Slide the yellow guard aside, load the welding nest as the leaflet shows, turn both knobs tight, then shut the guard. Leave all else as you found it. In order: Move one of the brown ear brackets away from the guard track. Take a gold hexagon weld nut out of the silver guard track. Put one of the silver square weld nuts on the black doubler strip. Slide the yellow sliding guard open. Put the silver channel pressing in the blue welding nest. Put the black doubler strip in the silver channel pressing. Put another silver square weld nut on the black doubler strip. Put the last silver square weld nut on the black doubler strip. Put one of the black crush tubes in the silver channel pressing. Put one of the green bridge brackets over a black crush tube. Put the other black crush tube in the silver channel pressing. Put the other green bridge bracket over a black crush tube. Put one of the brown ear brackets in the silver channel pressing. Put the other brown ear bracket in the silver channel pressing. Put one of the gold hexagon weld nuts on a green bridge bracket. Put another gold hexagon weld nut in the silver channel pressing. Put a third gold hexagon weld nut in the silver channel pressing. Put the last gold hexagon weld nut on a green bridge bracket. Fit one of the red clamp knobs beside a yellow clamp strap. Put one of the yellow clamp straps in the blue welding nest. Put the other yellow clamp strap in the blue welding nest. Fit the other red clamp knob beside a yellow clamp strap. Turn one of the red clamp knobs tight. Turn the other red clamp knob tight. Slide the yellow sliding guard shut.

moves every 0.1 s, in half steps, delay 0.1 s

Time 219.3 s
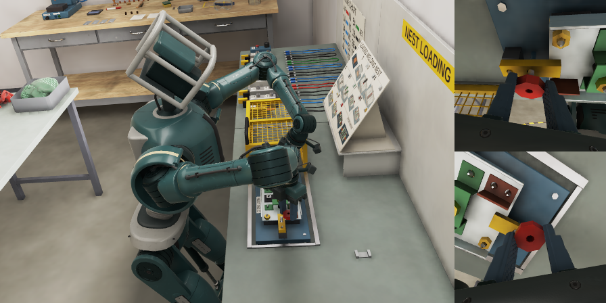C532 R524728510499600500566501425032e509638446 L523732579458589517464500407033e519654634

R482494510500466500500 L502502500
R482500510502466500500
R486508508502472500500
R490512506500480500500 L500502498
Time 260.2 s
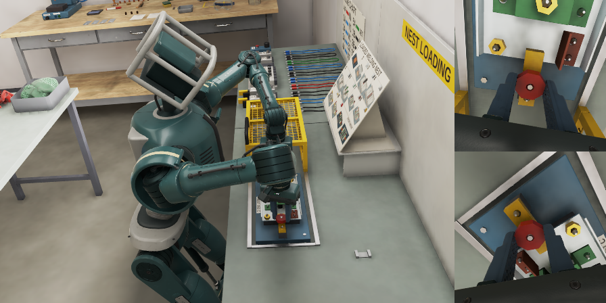C532 R519734513501600501414500551032e511639450 L522734579500600499402500522033e505656649

R496500498500610504500 L500500504500610498500
R496500498500610504500 L500500504500610498500e498494500
R496500498500612502500 L500500504500610498500
R496498500500614502500 L500500504500610498500
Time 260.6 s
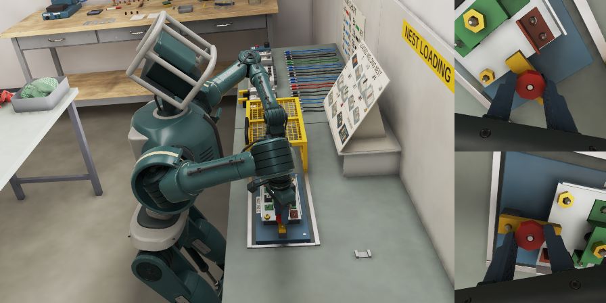C532 R519734513500600501464499593033e511637451 L522734579499600500439500579033e506656649

R500498500498614502500e496480516 L500498502500610498500
R500500500498614502500 L500498502500610498500e498494500
R500500498498614500500 L500498502498608498500
R500500498500612500500 L500498502498608500500
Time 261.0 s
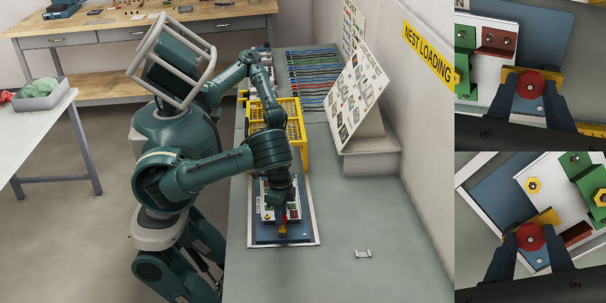C532 R518734513499600500550500587033e510633454 L522734579499600500522500597033e506655649

R500500498500614500500 L500498502500610500500e500494500
R500500498498606502500 L500498502500604500500
R498500498498568502500 L500498500500566500500
R498500498500528500500 L500498500500526500500
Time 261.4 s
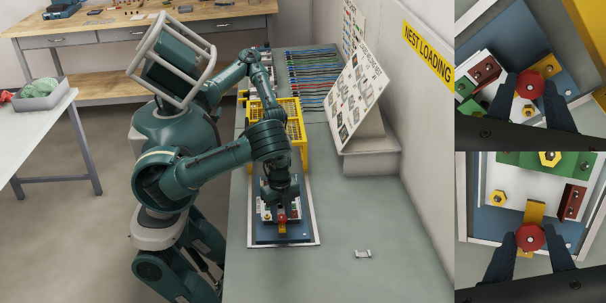C532 R519734514499600501595500530033e509629458 L522734580500600500582500557033e506654648

R498500500500506500500
hold
hold
R498500500500502500515 L500498500500500500514
R498500500500502500509 L500498500500500500509
